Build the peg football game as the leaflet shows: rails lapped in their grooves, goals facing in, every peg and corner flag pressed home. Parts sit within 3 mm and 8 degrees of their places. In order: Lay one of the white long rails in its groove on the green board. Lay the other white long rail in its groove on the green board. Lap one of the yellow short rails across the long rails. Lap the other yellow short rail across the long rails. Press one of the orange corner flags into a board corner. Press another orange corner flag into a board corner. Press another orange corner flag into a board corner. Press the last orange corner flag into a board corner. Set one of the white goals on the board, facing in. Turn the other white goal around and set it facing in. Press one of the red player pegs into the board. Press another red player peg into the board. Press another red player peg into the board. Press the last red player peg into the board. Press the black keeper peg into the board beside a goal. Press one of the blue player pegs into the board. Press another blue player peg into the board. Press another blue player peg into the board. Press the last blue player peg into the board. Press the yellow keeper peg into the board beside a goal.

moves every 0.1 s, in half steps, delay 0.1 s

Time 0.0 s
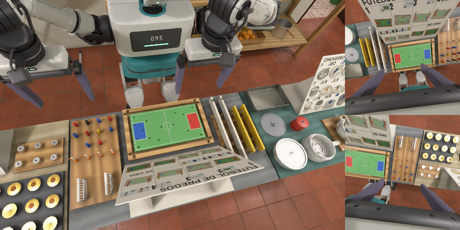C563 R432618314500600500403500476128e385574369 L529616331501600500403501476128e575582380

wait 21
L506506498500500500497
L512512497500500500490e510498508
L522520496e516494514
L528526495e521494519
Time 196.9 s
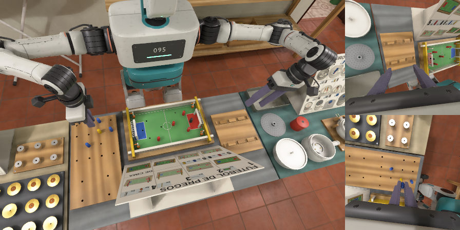C563 R438666320499600500476500597012e371610345 L598657344468594492409467477076e626625418

R595502531
R595502533e569454449
R595500531
R595500531
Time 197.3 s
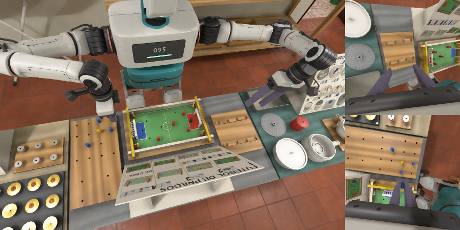C563 R458667327498600500476500597012e387599334 L598656344468594492409467477076e626624418

R595500531
R595500533e593464470
R595500533
R595500531
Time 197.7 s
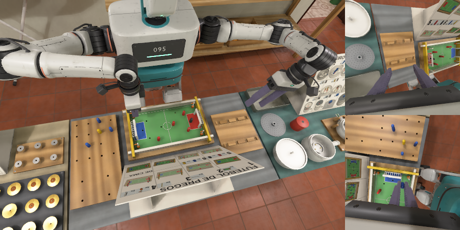C563 R476666333499600500476500597012e402593327 L598657344468594492409467477076e626624418

R595502531
R595502531e598482495
R595500531
R594500529
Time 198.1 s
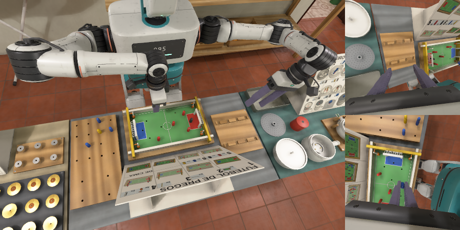C563 R499667340499600500476499597012e430588324 L598657344468594492409467477076e626624418

R590506528
R566532522
R538556513
R517562504
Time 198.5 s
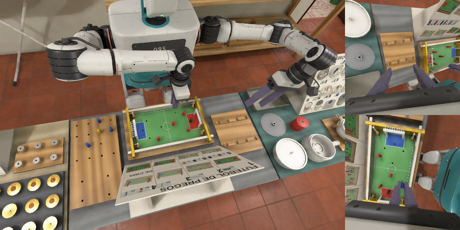C563 R515669346499600500476499597012e444589325 L598657344468594491409467477076e626624418

R505554503
R501538502
R499524498e504504499
R499512498
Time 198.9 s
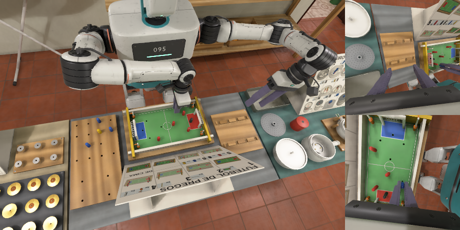C563 R517682346500600500476500597012e449594323 L598657344468594491409467477076e626624418

hold
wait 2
R498500501
R498502501
hold
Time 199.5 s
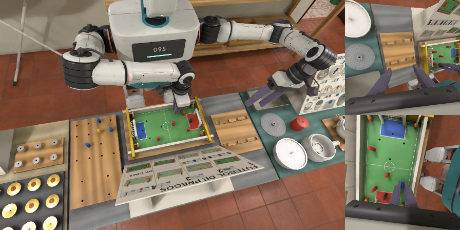C563 R517683346500600500476500597012e449594323 L598657344468594492409467477076e626624418

R500504500
R500504500
R500506500
R500506500
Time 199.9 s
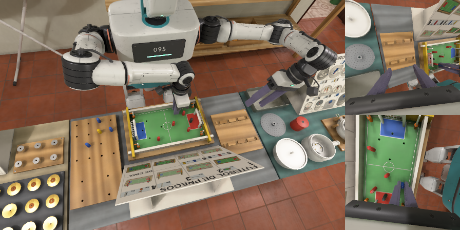C563 R517683346500600500476500597012e449594323 L598657344468594492409467477076e626624418

hold
R498504501
hold
hold
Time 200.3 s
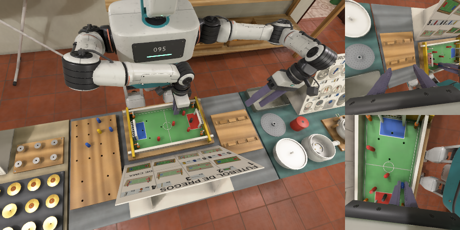C563 R517684346500600500476500597012e449594323 L598657344468594491409467477076e626624418

hold
R500504500
R500508500
R498510501
R498510501
R498510501
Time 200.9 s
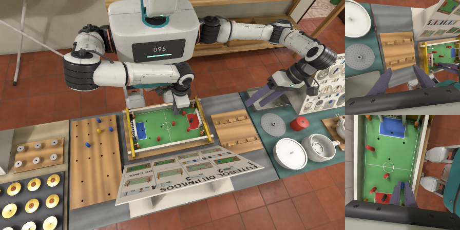C563 R517685346500600500476500597012e449594323 L598657344468594491409467477076e626624418

hold
R498510501
R498512501
hold
hold
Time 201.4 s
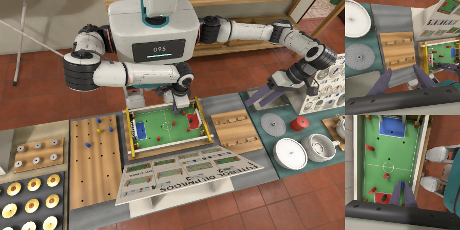C563 R517685346500600500476500597012e449595323 L598657344468594491409467477076e626624418

R498510501
hold
R498510501
hold
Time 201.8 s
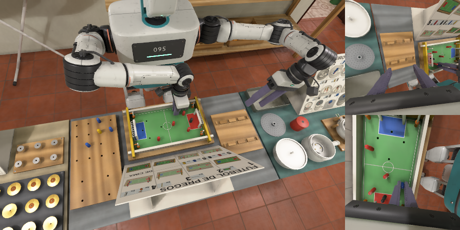C563 R517686346500600500476500597012e449595323 L598657344468594491409467477076e626624418

hold
R500500500500500500515
R500500500500500500508
hold
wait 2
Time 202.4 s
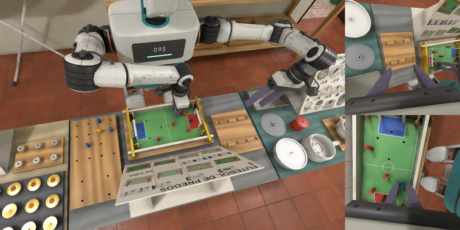C563 R517686346500600500476500597020e449595323 L598657344468594492409467477076e626624418

hold
hold
R498490499
R498478499
R500462500
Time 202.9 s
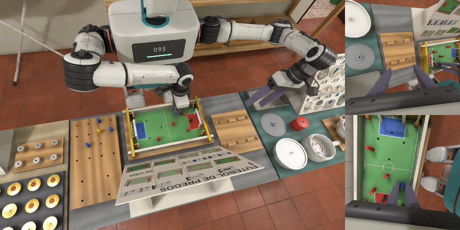C563 R516683346500600500476500597020e448594323 L598657344468594492409467477076e626624418

R500450500
R488442493
R469442485501500502504
R445464473
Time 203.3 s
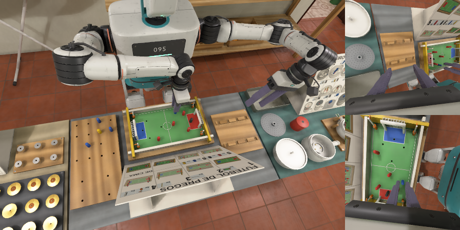C563 R515673345500600500476500597020e445591324 L598657344468594491409467477076e626624418

R426490461
R417500458
R415502458e407508499
R415502458
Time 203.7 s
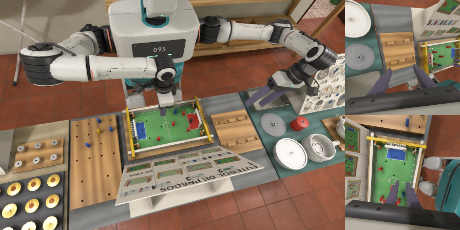C563 R496670336500600500476500597024e423591323 L598657344468594491409467477076e626624418

R414500456
R414502456
R414502456
R414502456e416522526
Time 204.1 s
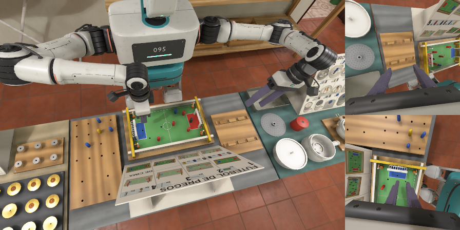C563 R479670328500600500476500597024e407595325 L598657344468594491409467477076e626624418

R414500456
R415498458
R415500458
R417500458
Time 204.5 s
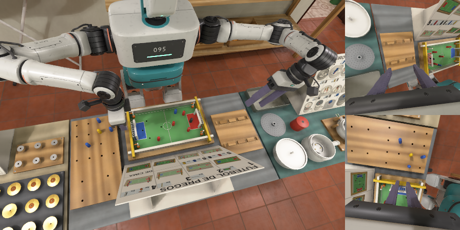C563 R460670319500600500476500597024e389601331 L598657344468594491409467477076e626624418

R417498458e444524539
R416500456
R416500454
R414502456
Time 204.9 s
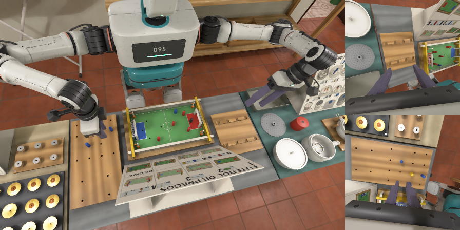C563 R442670310500600500476500597024e375608340 L598657344468594491409467477076e626624418

R420508461501500502504
R445534473
R472558487
R490562494
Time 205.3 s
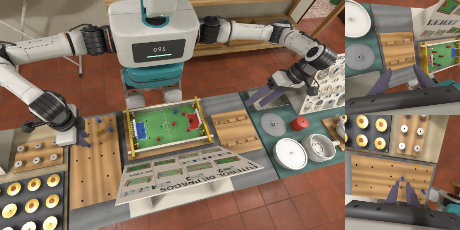C563 R427677302500600501476499597028e368616347 L598657344468594491409467477076e626624418

R498552499e497508503
R501538502498500501500
R502522499
R500510500
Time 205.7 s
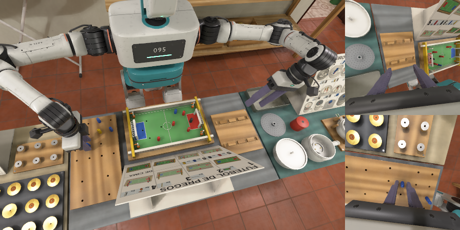C563 R427686302499600500476500597028e367618348 L598657344468594491409467477076e626625418

R500504500500500500503
hold
hold
R500500500500500500494
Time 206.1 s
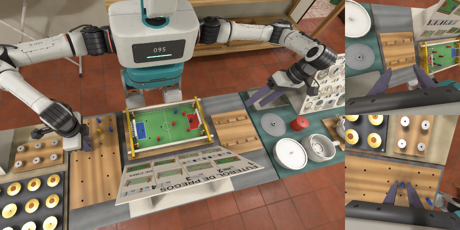C563 R427687302499600500476500597031e367618348 L598657344468594491409467477076e626625418

hold
hold
R500500500500500500504
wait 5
R500500500500500500475
hold
hold
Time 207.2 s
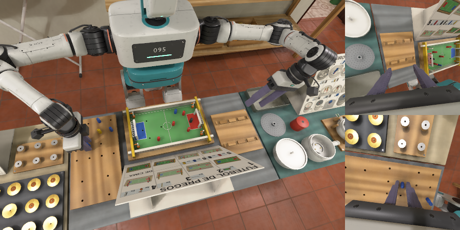C563 R427687302499600500476500597025e367618347 L598657344468594492409467477076e626625418

hold
hold
hold
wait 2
R500490500
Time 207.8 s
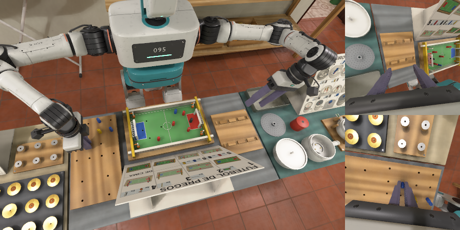C563 R427687302499600500476500597012e367618347 L598657344468594492409467477076e626625418

R500478500
R500462500
R500448500
R504432499
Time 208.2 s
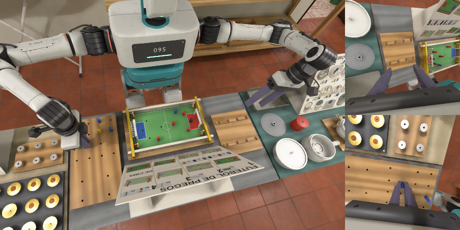C563 R427682302500600500476500597012e367617348 L598657344468594492409467477076e626625418

R513424503
R541444514e524464479
R571472525
R589492531
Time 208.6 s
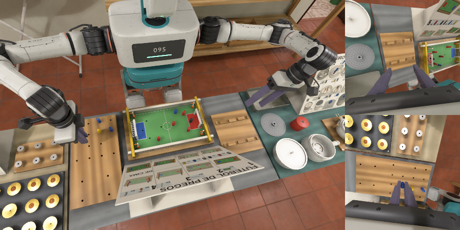C563 R431668303500600500476500597012e370612346 L598657344468594492409467477076e626624418

R593500532
R593502532e556466461
R593500534
R591498534
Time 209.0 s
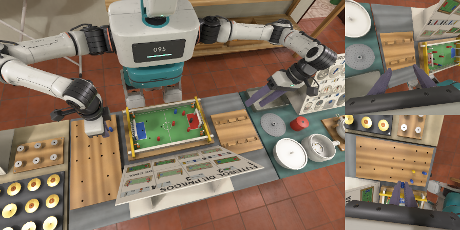C563 R451667310499600500476500597012e381604336 L598657344468594492409467477076e626624418

R591500532
R590500530e576470468
R591500532
R591500532
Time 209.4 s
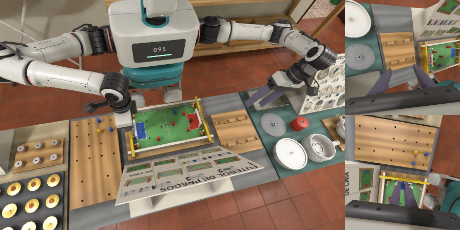C563 R471667317499600500476499597012e398597328 L598657344468594492409467477076e626624418

R593500532
R592500530e588480488
R586508529
R564532523
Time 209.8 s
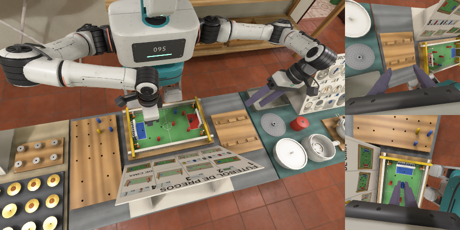C563 R491667324499600500476499597012e417592323 L598657344468594492409467477076e626624418

R541556514
R518562508
R505554503
R500536500
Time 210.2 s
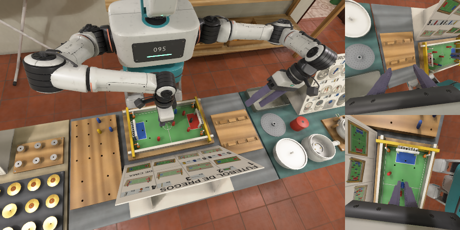C563 R501677327499600500476499597012e429595320 L598657344468594492409467477076e626624418

R498524499
hold
hold
R500500500
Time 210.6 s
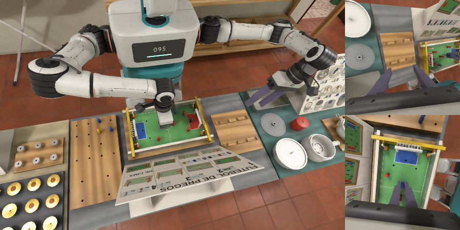C563 R501682327499600500476500597012e429598319 L598657344468594491409467477076e626624418

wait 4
R500502500
R500504500
R500506500
R500506500
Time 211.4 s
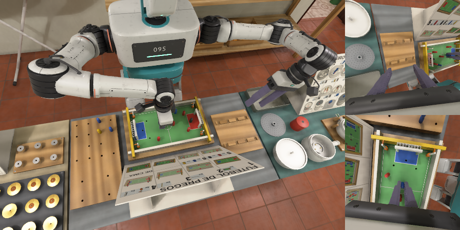C563 R501683327499600500476500597012e429598319 L598657344468594492409467477076e626624418

R500506500
R499506498
hold
R499504498
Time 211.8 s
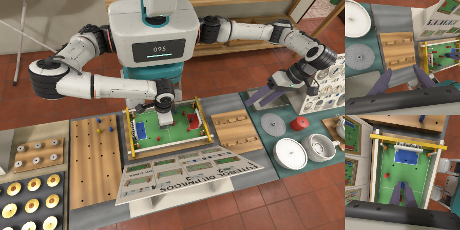C563 R501684327499600500475499597012e429599318 L598657344468594491409467477076e626624418

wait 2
R499506498
R499508498
R499510498
R499510498
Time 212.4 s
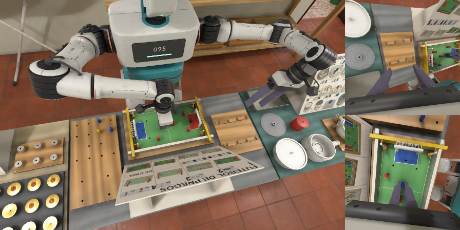C563 R501684327500600500476499597012e429599318 L598657344468594491409467477076e626624418

R499510498
R499512498
hold
hold
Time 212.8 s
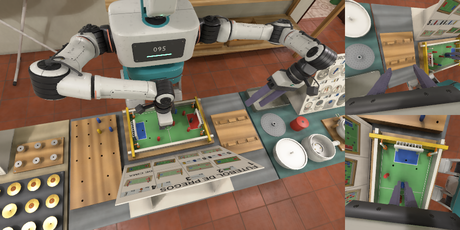C563 R501685327499600500476500597012e429599318 L598657344468594491409467477076e626624418

R499510498
R499510498
R499512498
hold
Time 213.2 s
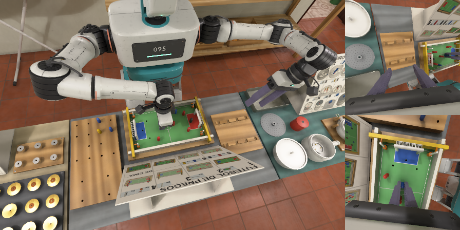C563 R501686327500600500476499597012e429600318 L598657344468594491409467477076e626624418

hold
hold
R499500498500500500514
R499500498500500500508
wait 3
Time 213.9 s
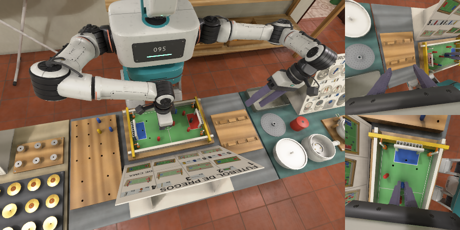C563 R501686327500600501476499597012e429600318 L598657344468594491409467477076e626624418

R500500500
hold
hold
R500492500
R500480500
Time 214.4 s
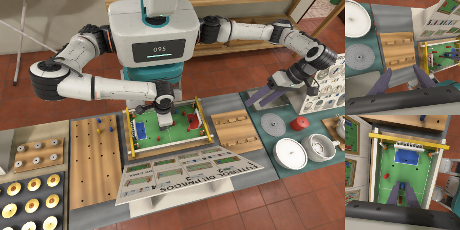C563 R501685327499600500476500597020e429599318 L598657344468594492409467477076e626624418

R500464500
R498452501
R484444500
R465444501500500500504
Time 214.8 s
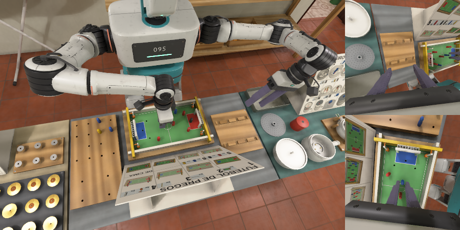C563 R500677327500600500476500597020e428597319 L598657344468594492409467477076e626624418

R437464504
R416488503
R406500504e407504522
R403502502
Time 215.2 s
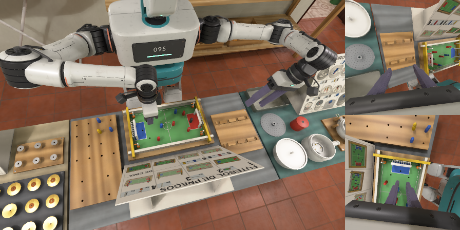C563 R486671328500600500476500597024e414595323 L598657344468594492409467477076e626624418

R404500504
R404500504
R404502504
R404502504
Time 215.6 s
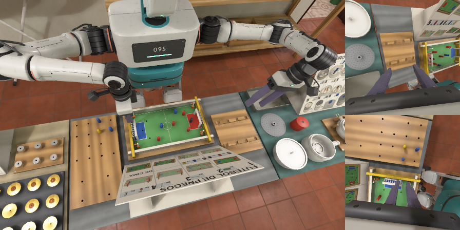C563 R465671329501600500476500597024e392599330 L598657344468594491409467477076e626624418

R404500504e414536559
R404500504501500502504
R403502502
R409510501
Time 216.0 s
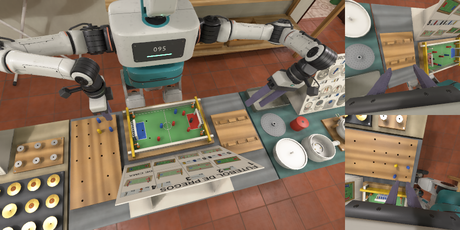C563 R441671330501600500475500597024e368611348 L598657344468594492409467477076e626624419

R436534502
R466558503
R485562500499500502497
R496552499
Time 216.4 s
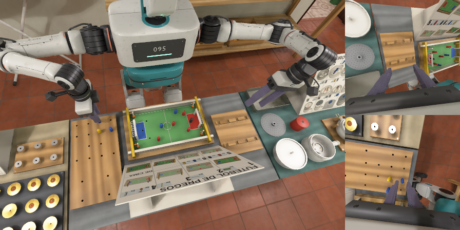C563 R432679331500600500476500597028e362620356 L598657344468594492409467477076e626624419

R499538498
R499524498
R500512500
hold
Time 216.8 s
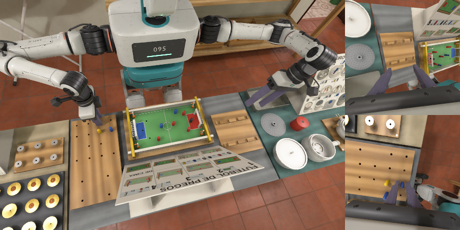C563 R432687331500600500475500597025e361622356 L598657344468594492409467477076e626624419

hold
hold
R501498498500500500475
R501496496
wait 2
